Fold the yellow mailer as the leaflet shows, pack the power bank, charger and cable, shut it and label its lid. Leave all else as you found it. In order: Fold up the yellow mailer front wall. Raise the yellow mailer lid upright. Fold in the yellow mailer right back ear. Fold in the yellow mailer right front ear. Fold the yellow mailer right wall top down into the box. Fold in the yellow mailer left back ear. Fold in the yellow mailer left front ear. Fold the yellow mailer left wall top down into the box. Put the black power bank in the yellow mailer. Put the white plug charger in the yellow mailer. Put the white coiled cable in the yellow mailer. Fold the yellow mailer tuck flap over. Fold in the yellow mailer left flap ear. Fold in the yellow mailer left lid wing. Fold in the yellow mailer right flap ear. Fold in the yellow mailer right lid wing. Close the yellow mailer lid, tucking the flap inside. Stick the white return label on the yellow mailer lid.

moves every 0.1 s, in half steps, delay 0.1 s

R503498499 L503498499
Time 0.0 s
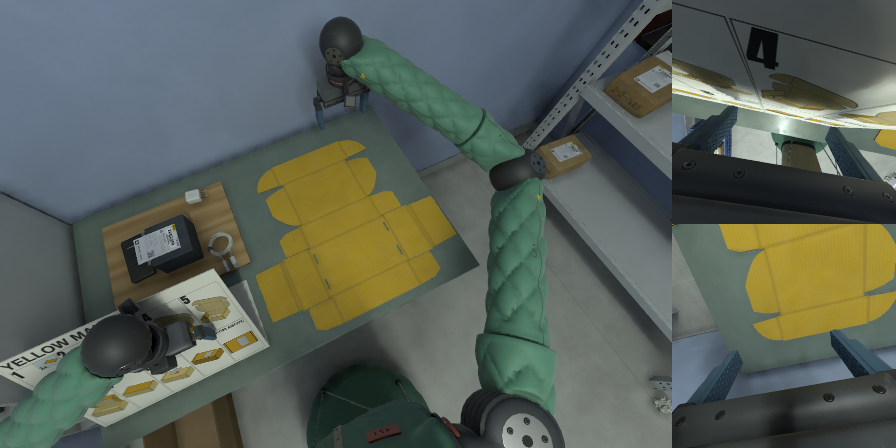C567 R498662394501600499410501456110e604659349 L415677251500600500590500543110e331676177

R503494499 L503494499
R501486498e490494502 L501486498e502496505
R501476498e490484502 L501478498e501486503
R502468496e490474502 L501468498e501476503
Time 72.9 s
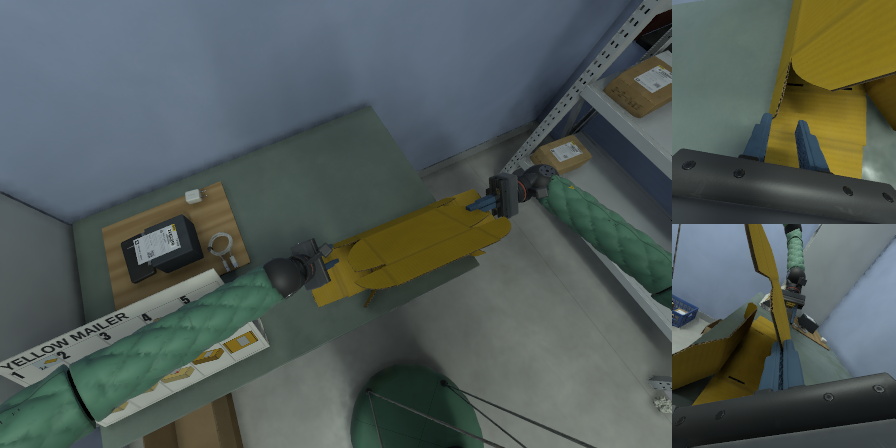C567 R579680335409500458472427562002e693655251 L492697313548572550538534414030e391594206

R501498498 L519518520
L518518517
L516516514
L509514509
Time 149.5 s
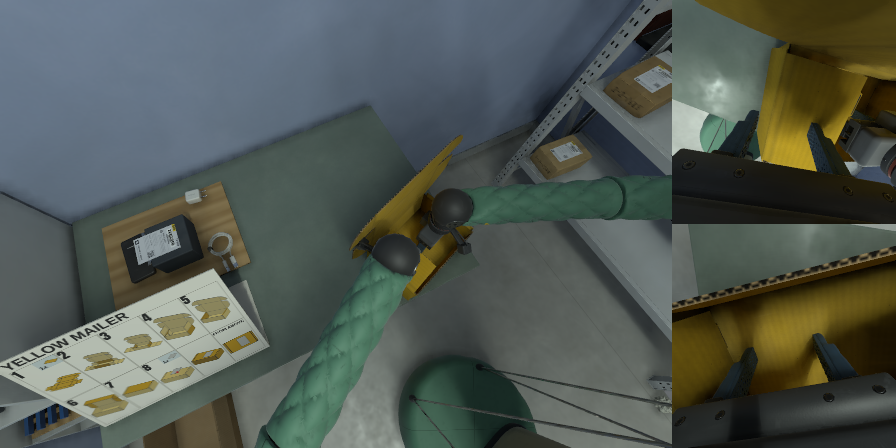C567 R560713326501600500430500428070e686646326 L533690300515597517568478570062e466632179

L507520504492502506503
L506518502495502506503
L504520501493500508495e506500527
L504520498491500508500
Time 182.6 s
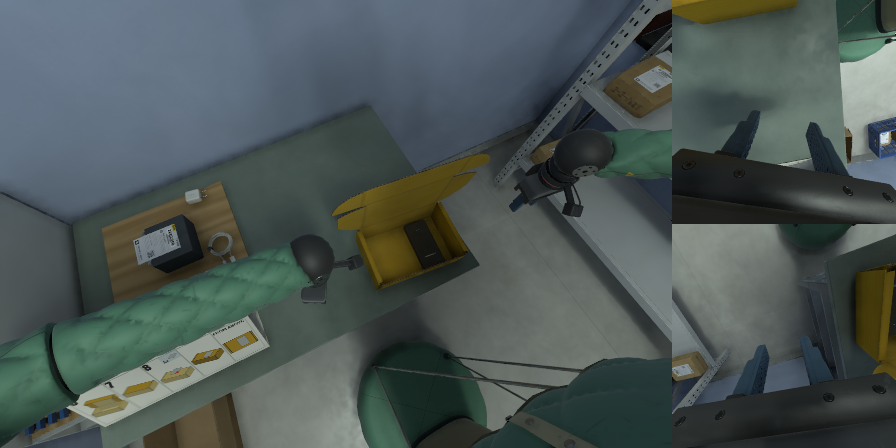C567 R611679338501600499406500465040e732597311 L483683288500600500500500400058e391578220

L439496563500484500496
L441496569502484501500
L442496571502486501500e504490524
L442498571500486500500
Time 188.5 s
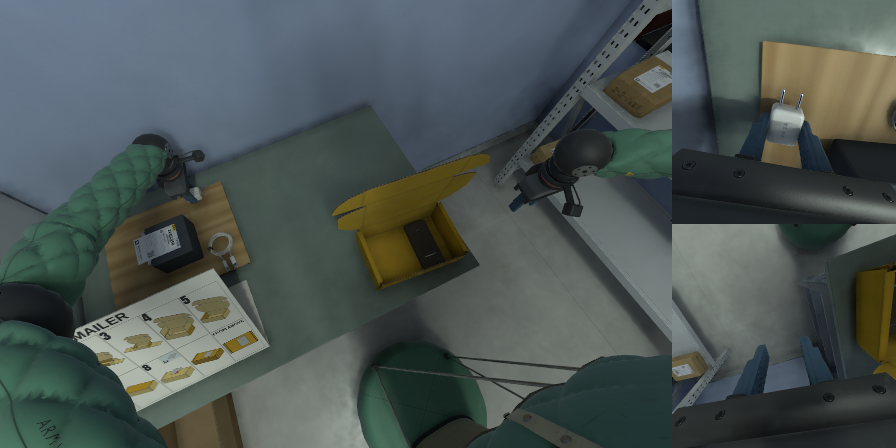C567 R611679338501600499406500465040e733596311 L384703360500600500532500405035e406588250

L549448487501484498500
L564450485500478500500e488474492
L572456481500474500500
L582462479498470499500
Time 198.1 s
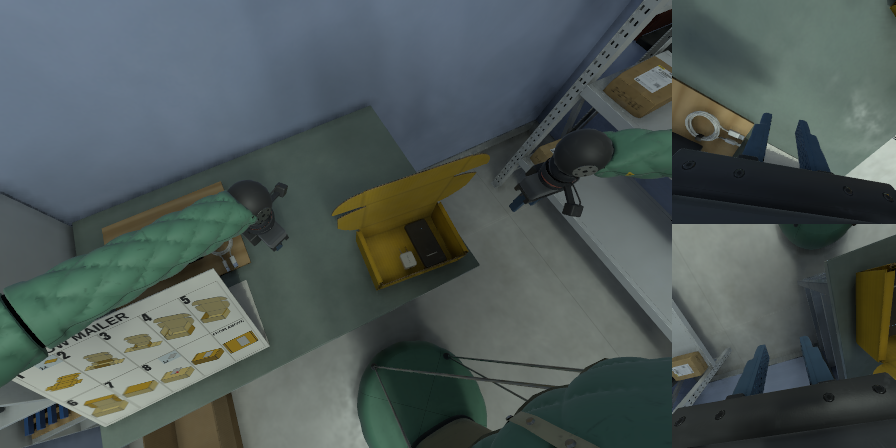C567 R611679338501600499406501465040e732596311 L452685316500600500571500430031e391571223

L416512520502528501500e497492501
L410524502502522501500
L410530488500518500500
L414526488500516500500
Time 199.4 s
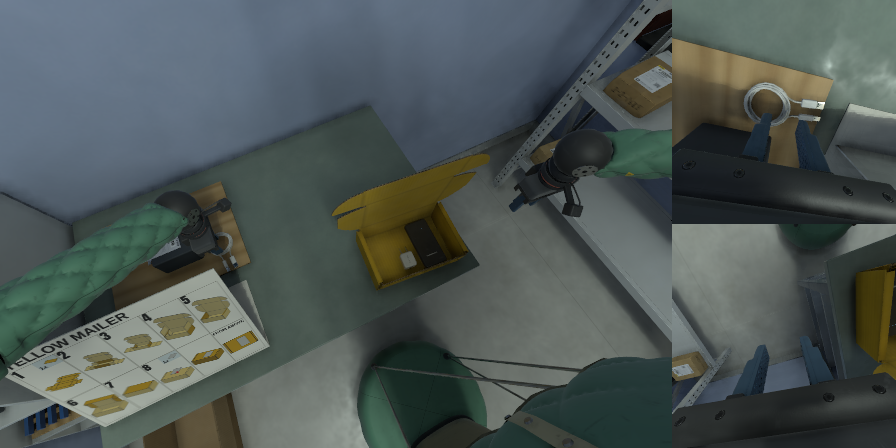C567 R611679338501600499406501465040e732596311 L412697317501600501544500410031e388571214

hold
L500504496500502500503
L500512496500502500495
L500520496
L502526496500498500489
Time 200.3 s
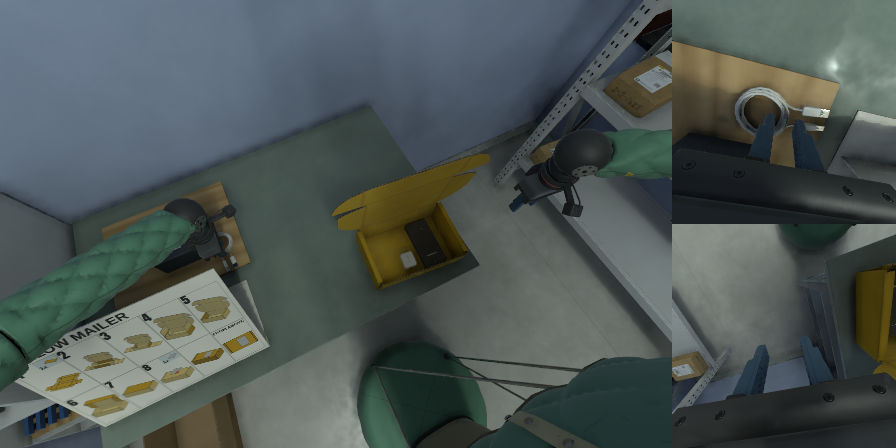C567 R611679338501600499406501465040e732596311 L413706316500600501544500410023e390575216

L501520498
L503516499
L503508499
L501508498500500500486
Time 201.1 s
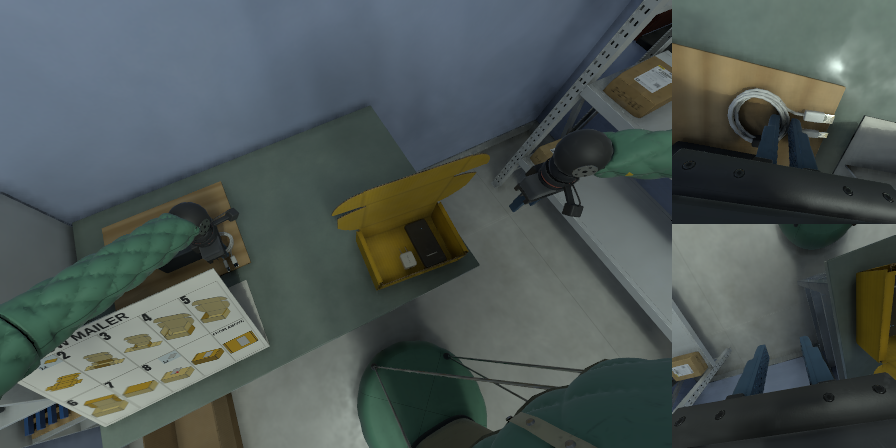C567 R611679338501600499406501465040e732597311 L413710316501600500544500410013e391577219

hold
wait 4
L501498498
L501490498
L501480498
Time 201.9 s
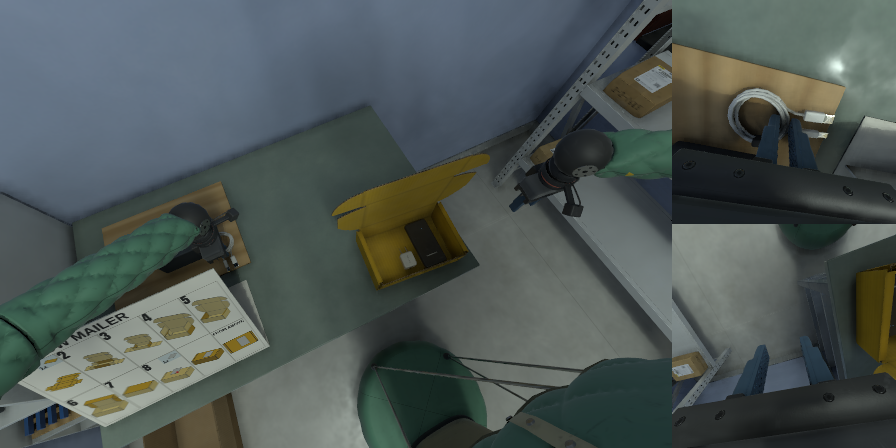C567 R611679338501600499406501465040e732597311 L413709316500600500544500410013e391577218

L503470499
L506464501
L508462502
L506474501
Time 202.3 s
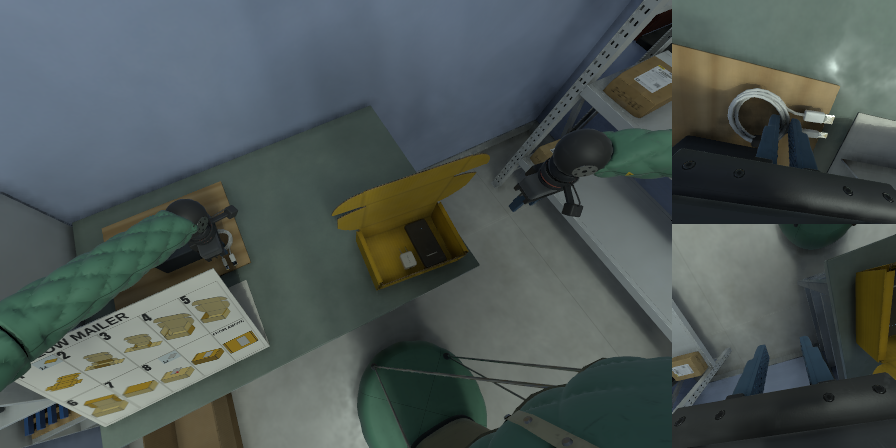C567 R611679338501600499406501465040e732596311 L413705317500600501544501410013e390575217

hold
hold
L499498497
L502496496
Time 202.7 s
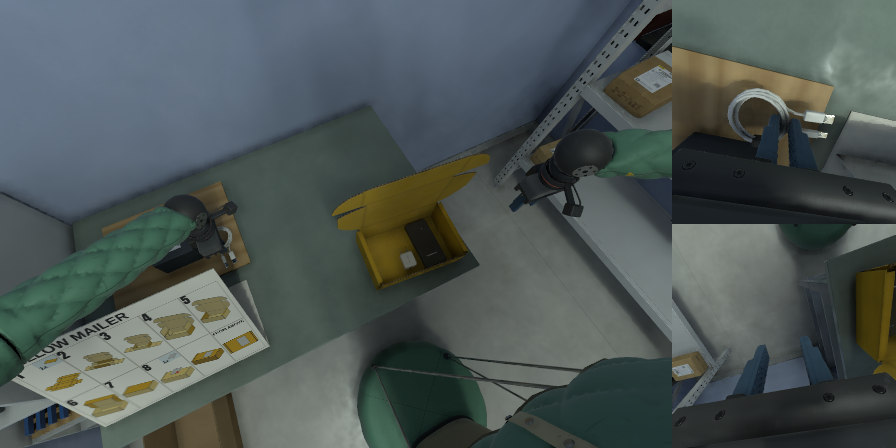C567 R611679338501600499406501465040e732596311 L414702317500600501544500410013e389574216

L513486500
L527476505e504492520
L542468505
L555464506
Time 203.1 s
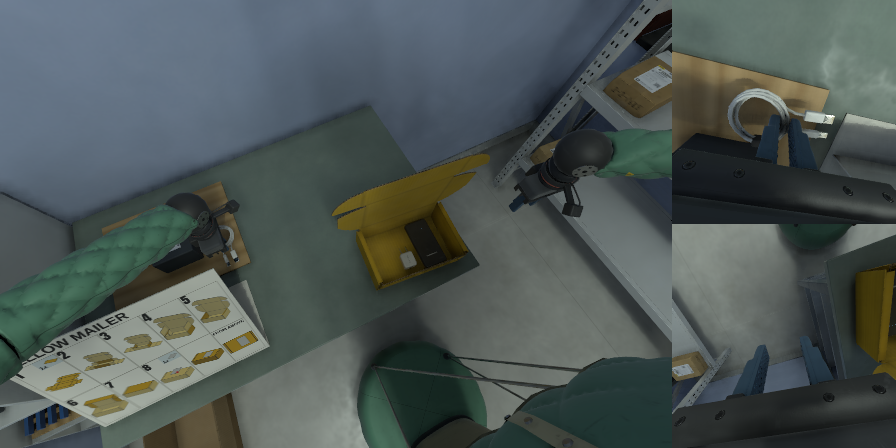C567 R611679338501600499406501465040e732596311 L417699318500600501544501410013e389572217

L566462502
L573462501
L578466497500502500500e507494530
L578470492
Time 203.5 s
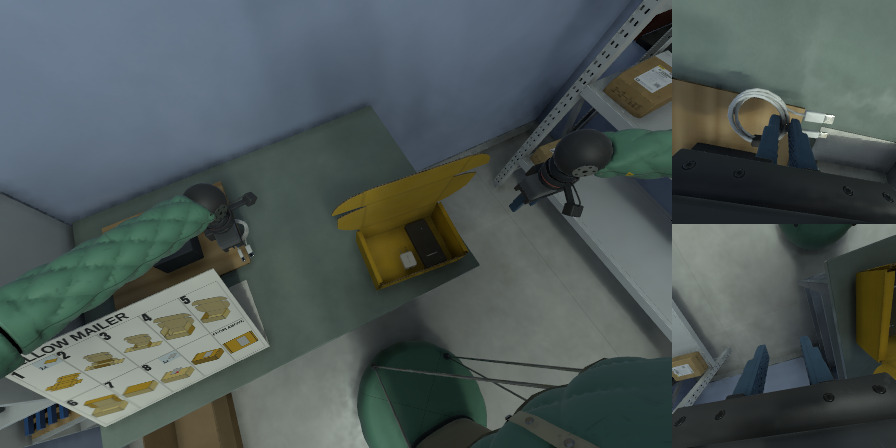C567 R611679338501600499406501465040e732596311 L431692319500600501544501410013e389570219

L579476486500504500500
L582480479
L580484475
L576488469498502499500e508504524
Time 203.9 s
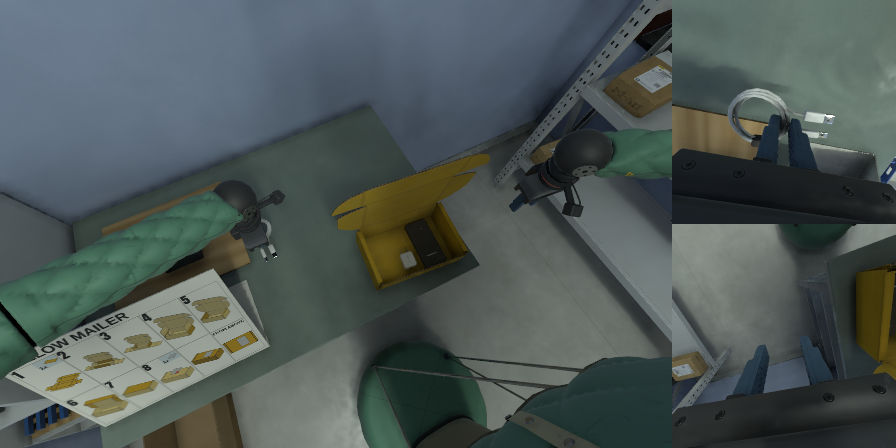C567 R611679338501600499406501465040e732596311 L448687317500600501542501409013e390570223

L572492460498504499500
L567494451501506498500
L564496445
L560496443500504500500e504512506
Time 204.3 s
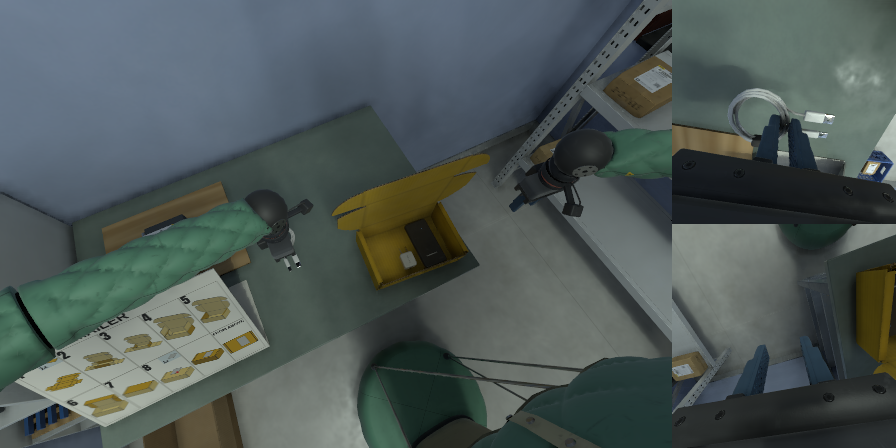C567 R611679338501600499406500465040e732596311 L464685309500600501539500408013e391571224

L562498444500504500500
L564498449500504500500
L565500456500504500500
L565500468498506499500e516518535
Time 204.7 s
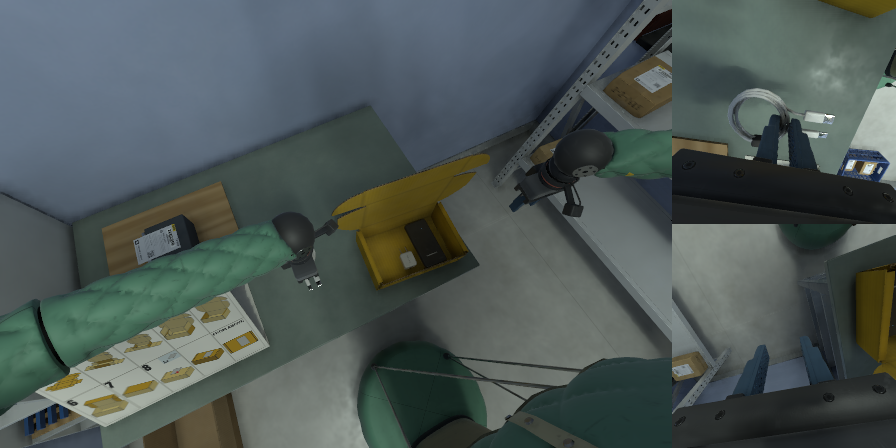C567 R611679338501600499406501465040e732597311 L477685298500600501537501407013e392574225

L574500486498506499500
L579498504500506500500
L581500512500508500500e537526574
L580502518501508498500
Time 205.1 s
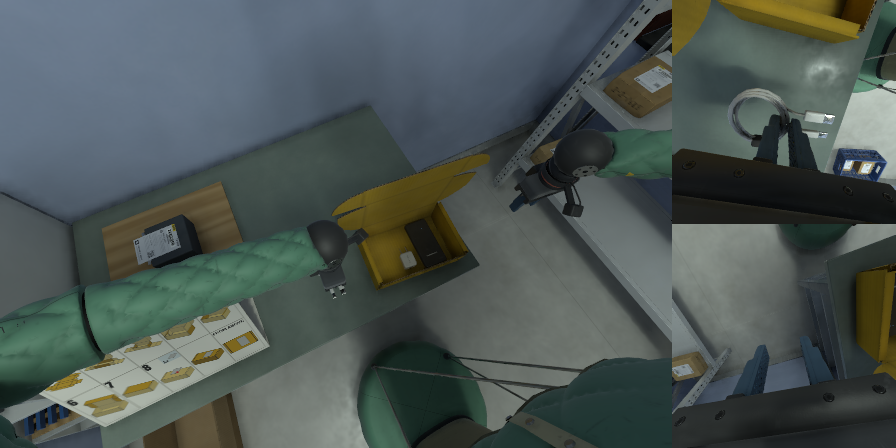C567 R611679338501600499406501465040e732597311 L493685295500600500533500406013e396579234

L574504522501506498500
L571504523500506500500e546522573
L566502524
L566500524
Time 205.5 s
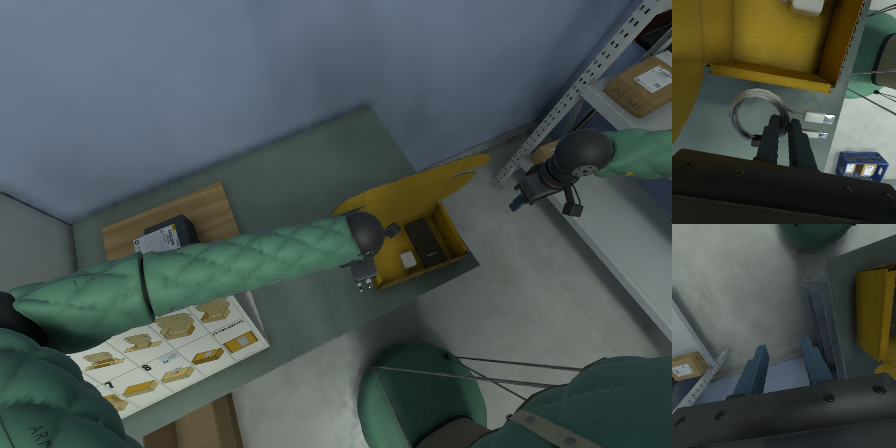C567 R611679338501600499406501465040e732597311 L509687300500600500528500404013e405584249

L559502525
L551502528503500499500
L549502527e540514549
L545502522
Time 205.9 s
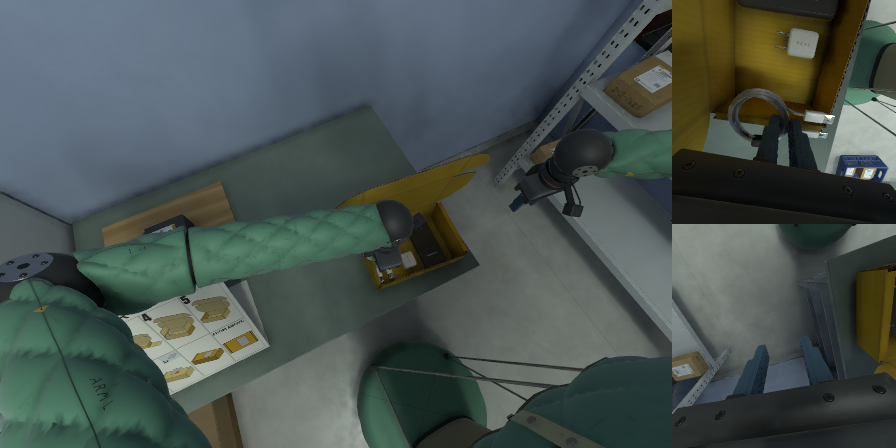C567 R611679338501600499406501465040e732597311 L522687307500600500528500404013e414589261

L536502518
L527504513
L514512512
L504522509
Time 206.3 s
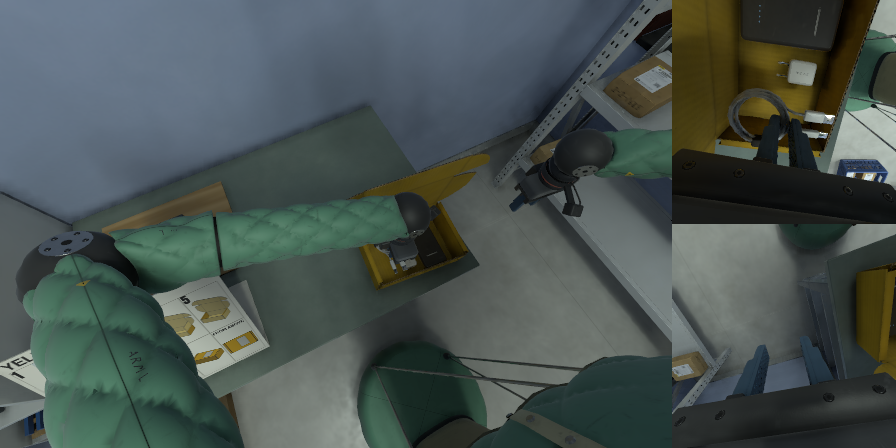C567 R611679338501600499406501465040e732597311 L530689311500600501528500404013e420591268

L500534504
L500542500
L499548497
L499550497e516524504
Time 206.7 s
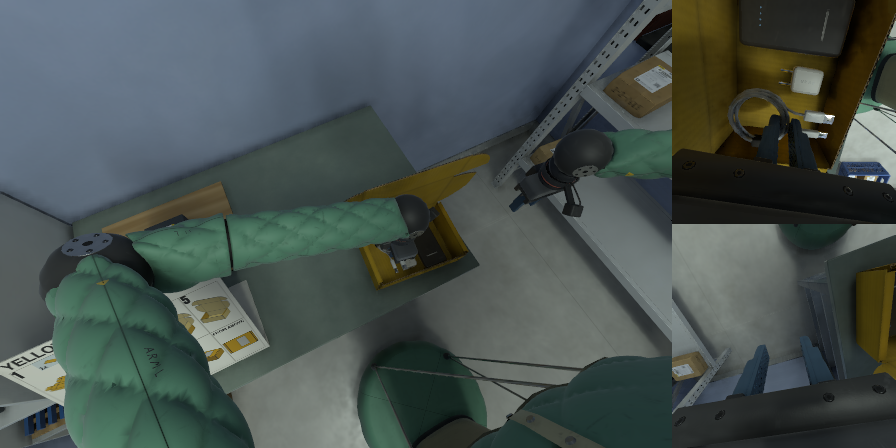C567 R611679338501600499406501465040e732597311 L531696313500600501528500404013e422596268

L499548497
L498540499
L499532497
L499524497
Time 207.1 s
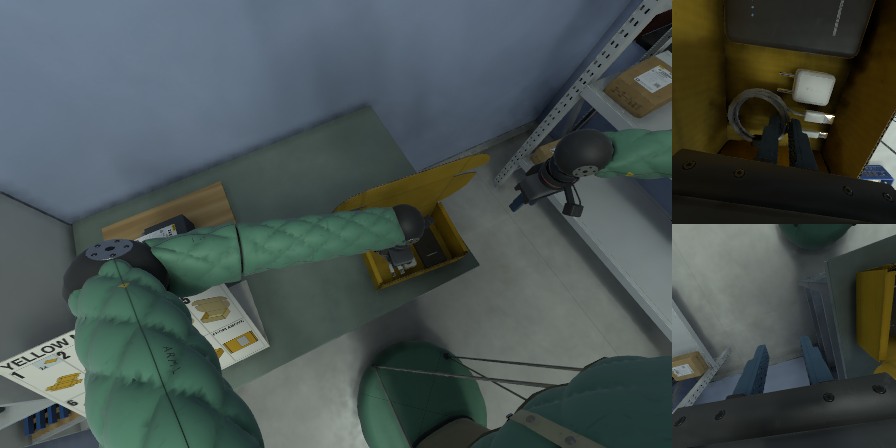C567 R611679338501600499406500465040e732597311 L531706313500600501527500404013e425601268

L499516497
L499510497
L499504497
L496502498500500500515
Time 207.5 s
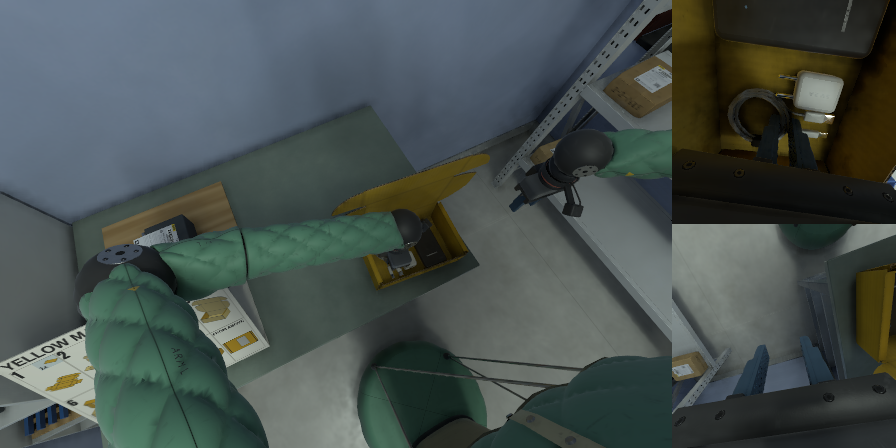C567 R611679338501600499406501465040e732597311 L531711313500600501527501404013e426603268

L496502498500500500508
hold
hold
hold
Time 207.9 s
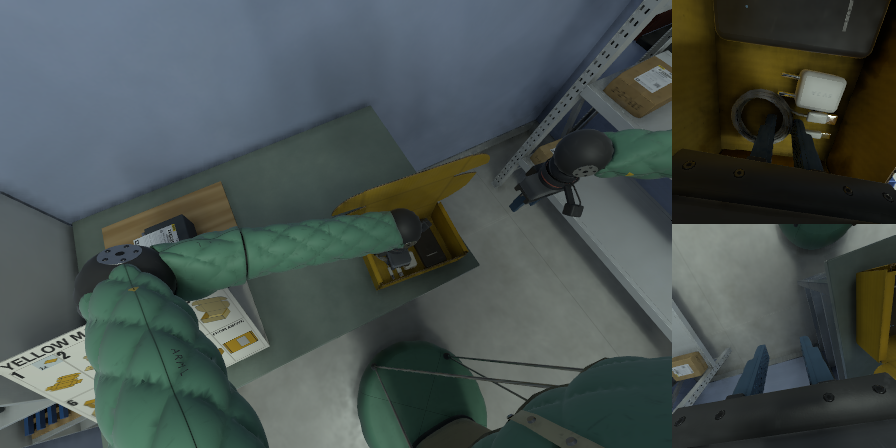C567 R611679338501600499406501465040e732597311 L531711313501600500527500404021e426603267

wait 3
L497492496
L500482496
L499468497
L499456497500500500505
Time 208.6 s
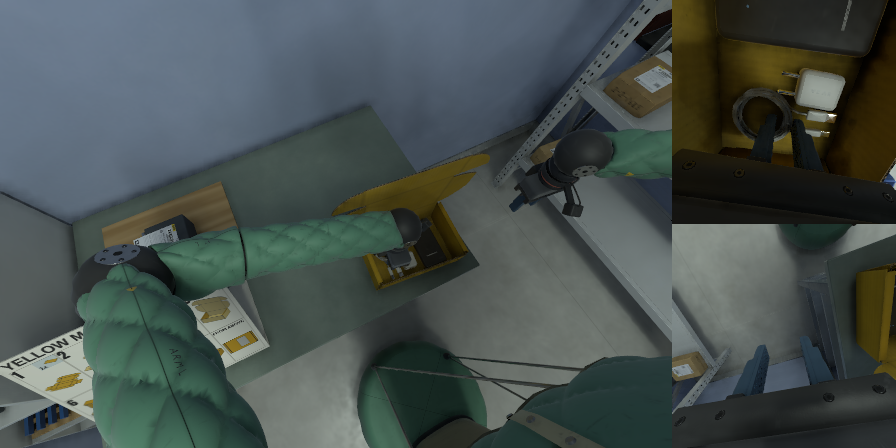C567 R611679338501600499406501465040e732597311 L531709313500600500527500404021e425603267

L500440496e492468512
L502428492500500500504
L502420492
L501416489500500500503
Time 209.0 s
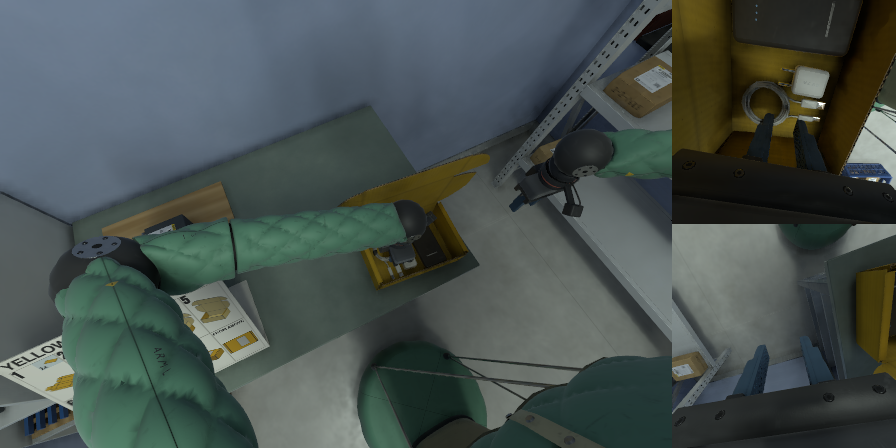C567 R611679338501600499406500465040e732597311 L531698313500600501528500404026e422596268

L501412489500498500500e487454509
L502412487500496500509
L502410487500494500500
L503408486500494500504
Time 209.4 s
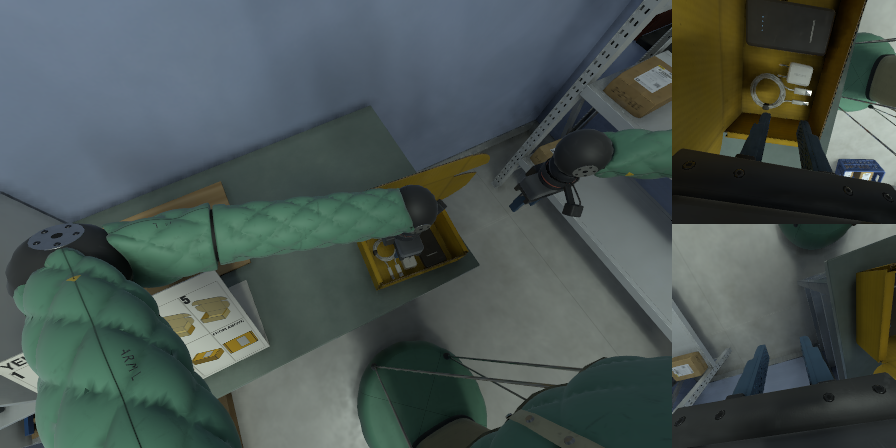C567 R611679338501600499406500465040e732597311 L531680311500600501529501404034e419587269

L500410487500494500500e490452506
L498420486
L499434488500496500500
L501456489497496501500
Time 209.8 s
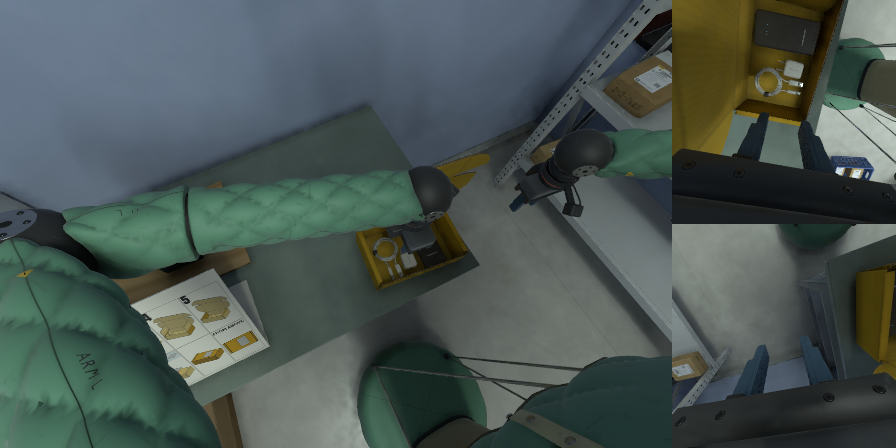C567 R611679338501600499406500465040e732597311 L531661309500600501533501405038e416577269

L502476492
L501490494500500500505
hold
hold
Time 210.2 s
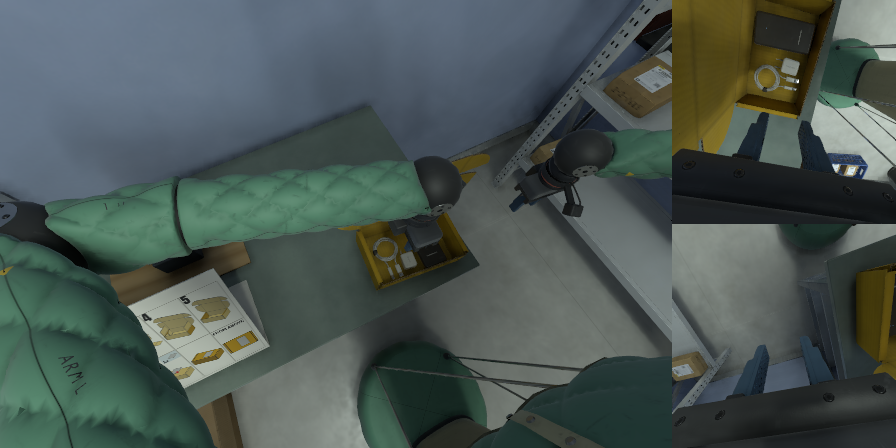C567 R611679338501600499406500465040e732597311 L532655307500600500534500406038e415574269

L499498497500500500497
hold
L499498497
hold
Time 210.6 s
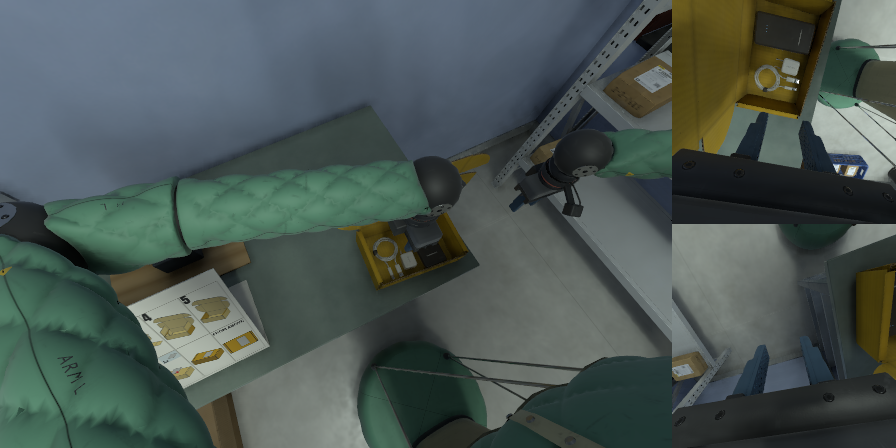C567 R611679338501600499406501465040e732597311 L532655307500600501534500406040e415574269

hold
B498499500
B491496499
B481491498
B471486497
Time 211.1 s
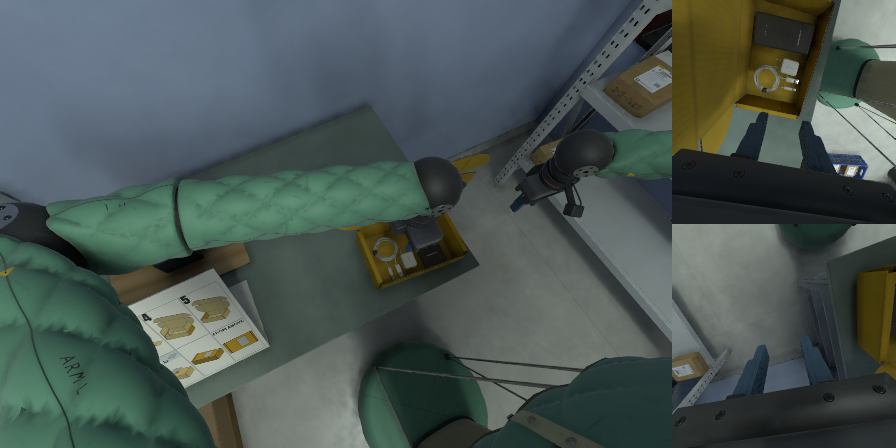C567 R612679337501600499406501466040e734597310 L533655307500600500534500406040e417574268

B461482495
B453478494
B447475494
B443473494
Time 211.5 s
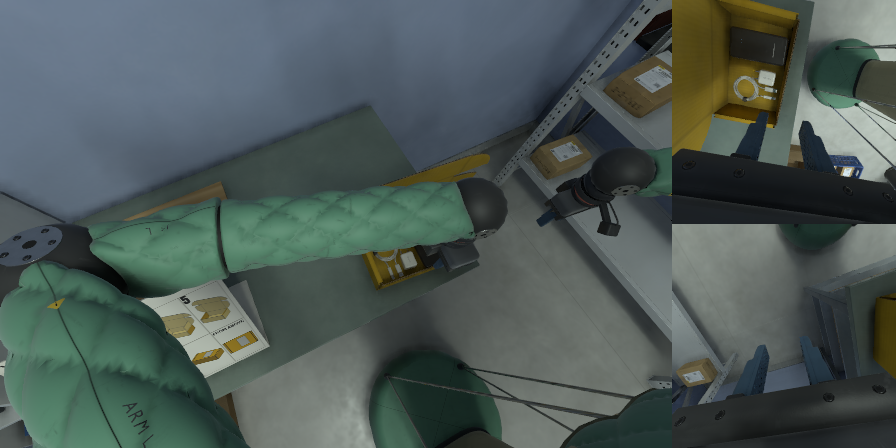C567 R629679326501600499406501467040e750595297 L549655296500600501533501406040e432574261

B441473493
B438472493
B439472493
B443473493
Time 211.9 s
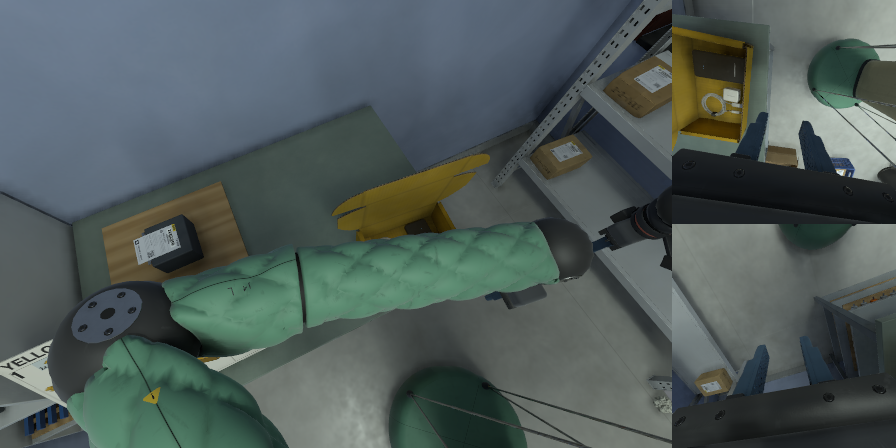C567 R653679308501600499405500469040e773597277 L572655280500600500531500405040e454574246

B447475494
B455479495
B463483495
B473488496
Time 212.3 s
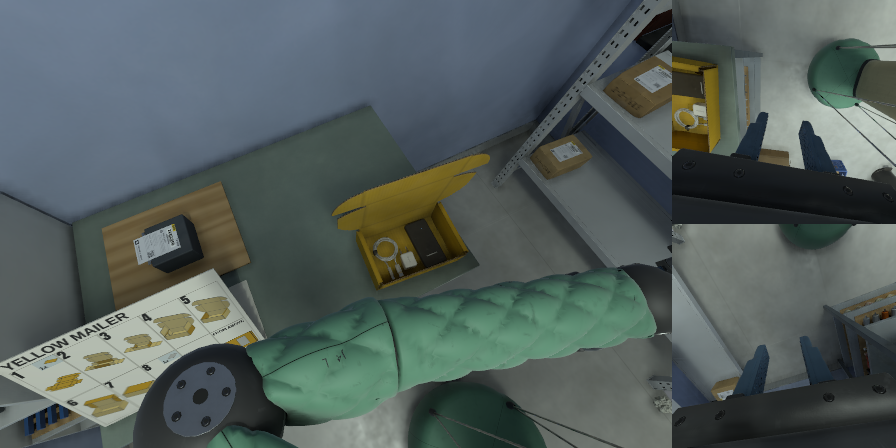C567 R675679292501600499405500470040e794597259 L594655265500600501529501404040e475574233

B483492498
B493497500
hold
hold
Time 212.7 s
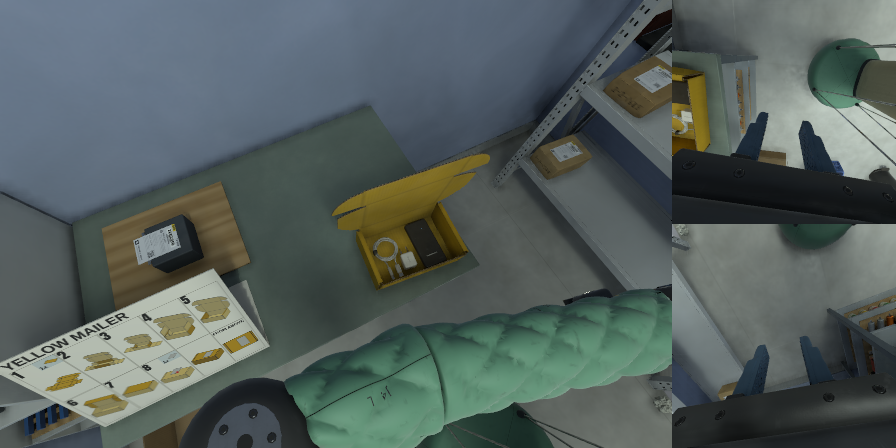C567 R682679286501600499404500471040e800598252 L601655260500600501529501404040e481574228

hold
hold
hold
hold
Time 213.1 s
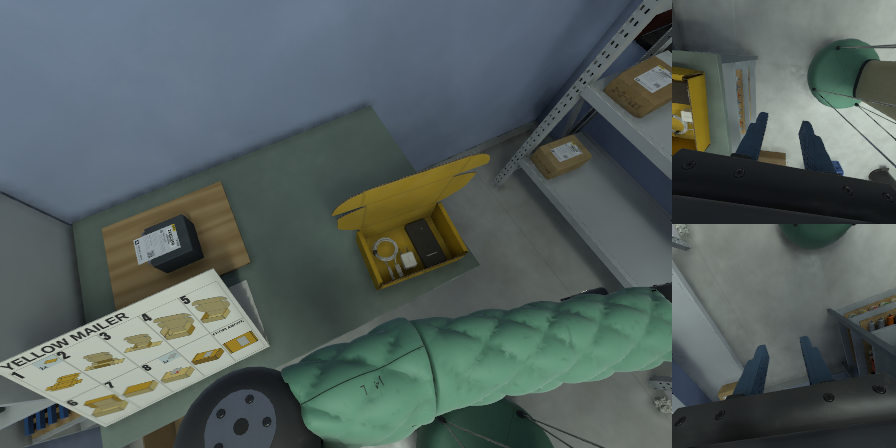C567 R682679286501600499404501471040e801597252 L600655260500600500529500404040e482574229

hold
hold
hold
R499506497e497514501 L499506497e503510503
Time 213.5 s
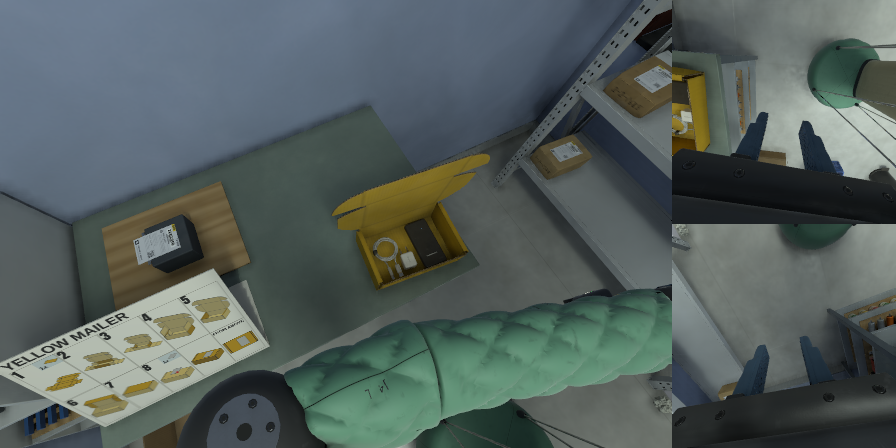C567 R682679286501600499404500471040e801597252 L601655260500600501529501404040e482574229

R502520496e497528501 L502520496e503524503
R502536496e496544500 L502536496e503540503
R499546497e493554501 L500548496e504548502
R499546497e493554501 L499546497e502546501
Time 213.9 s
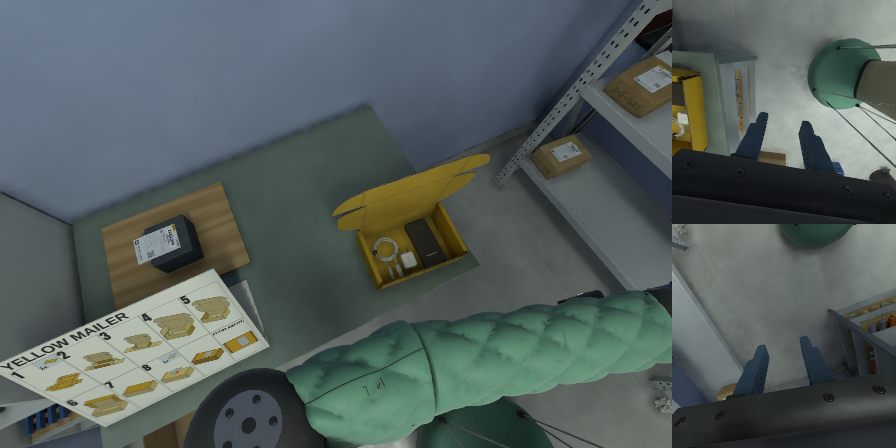C567 R682684286501600499404500471040e801601252 L601660260500600501529500404040e482579229

R499544497e495552502 L499544497e502546501
R499538497e497550503 L499540497e502544501
R499538497e497550503 L497540497e502544501
R499542497e496552500 L499542497e502546501
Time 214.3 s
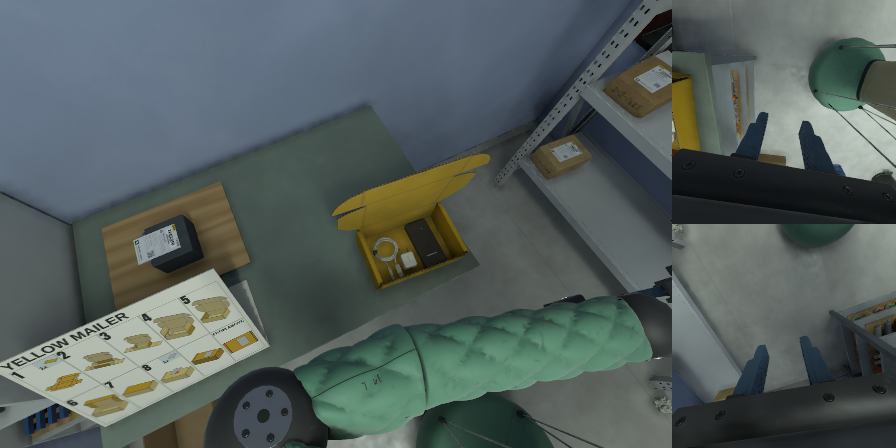C567 R682694286501600499404501471040e801611252 L601670260500600501529500404040e482589229

R499538497e495548502 L499536497e504542502
R499536497e495548502 L500538496e503540503
R499534497e497546503 L499536497e501540503
R499524497e498540504 L499524497e501534503
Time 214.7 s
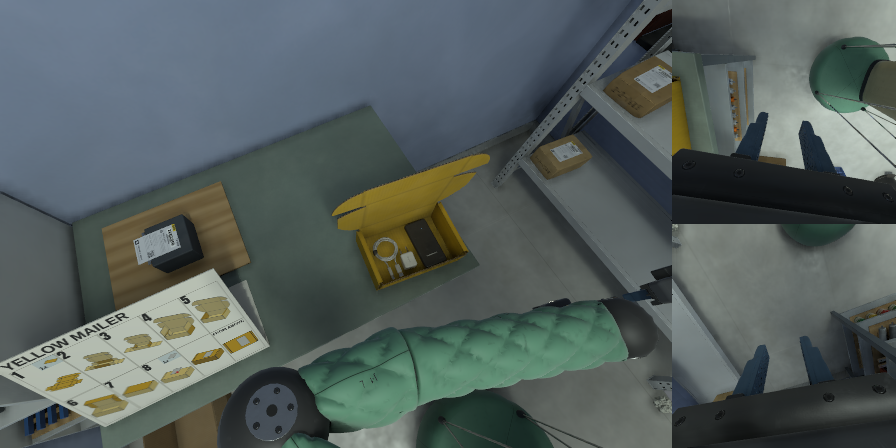C567 R682703286501600499404501471040e801620252 L601679260500600501529500404040e482598229

R501510498 L499510497
hold
R499496497
hold
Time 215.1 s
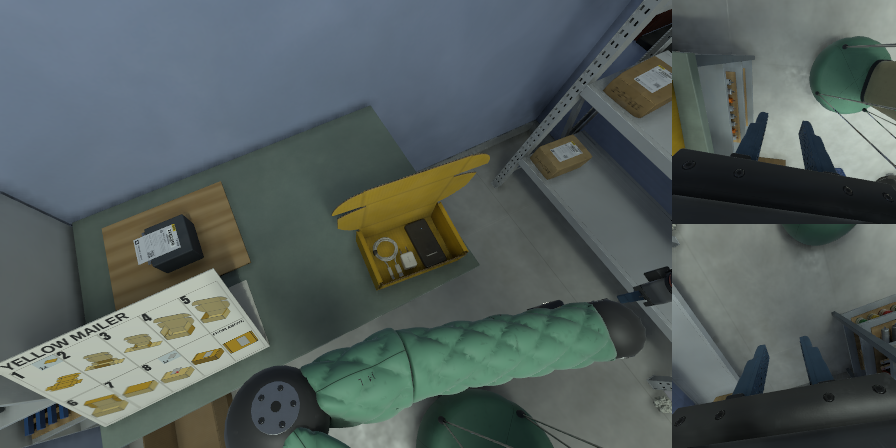C567 R682706286501600499404501471040e801624252 L601682260500600501529500404040e482602229

hold
R489494506495504502500 L492488508
R477492512491508507500 L482478521500500500505
R464488522485512509500 L472470534502498501500
